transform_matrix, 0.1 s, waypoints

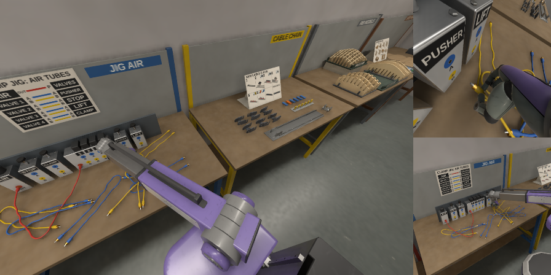R 779 128 29, 27 23 -94, -19 -94 -29, 0, tips 18 36 104, 19 58 104, 7 32 70, -8 29 64, -17 31 56. Base. Camera 17 120 838, 51 -45 -73, -66 -75 0
matrix: 0.944 -0.195 0.265 0.779 -0.259 -0.938 0.231 0.128 0.204 -0.287 -0.936 0.029; gripper: 0.000; thumb: 0.018 0.036 0.104; index: 0.019 0.058 0.104; middle: 0.007 0.032 0.070; ring: -0.008 0.029 0.064; little: -0.017 0.031 0.056
base: 0.000 0.000 0.000

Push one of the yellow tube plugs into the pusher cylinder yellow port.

matrix: 0.981 -0.146 0.132 0.796 -0.177 -0.945 0.276 0.125 0.084 -0.294 -0.952 0.035; gripper: 0.001; thumb: 0.018 0.042 0.100; index: 0.020 0.050 0.099; little: -0.016 0.031 0.058
